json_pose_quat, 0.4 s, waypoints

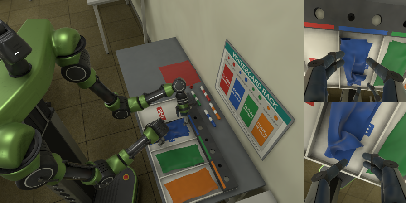R 413 173 48, 14 6 -99, 80 -59 8, 35, tips 0 -27 146, 12 26 147, -12 26 147. L 554 295 101, 0 0 -100, 38 -92 0, 51, tips 0 35 145, 12 -34 147, -12 -33 146. Base. Camera 512 -461 1227, -10 61 -78, 99 10 -6
{"right": {"position": [0.413, 0.173, 0.048], "rotation": [0.006, 0.889, 0.452, 0.076], "gripper": 0.035, "thumb": [0.000, -0.027, 0.146], "index": [0.012, 0.026, 0.147], "middle": [-0.012, 0.026, 0.147]}, "left": {"position": [0.554, 0.295, 0.101], "rotation": [0.000, -0.981, -0.196, 0.001], "gripper": 0.051, "thumb": [0.000, 0.035, 0.145], "index": [0.012, -0.034, 0.147], "middle": [-0.012, -0.033, 0.146]}, "base": [0.000, 0.000, 0.000]}

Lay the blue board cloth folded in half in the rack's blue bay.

{"right": {"position": [0.441, 0.183, 0.056], "rotation": [0.048, 0.734, 0.664, 0.133]}, "left": {"thumb": [0.000, 0.036, 0.145]}}
